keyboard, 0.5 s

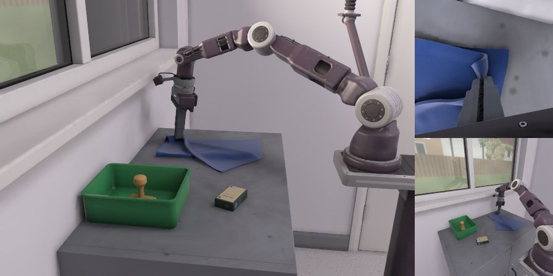R -93 418 1186, -12 99 6, -30 -9 95, 4. Camera 455, 0 34 94, 100 0 0

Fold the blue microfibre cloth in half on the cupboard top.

> a1 f2 z26
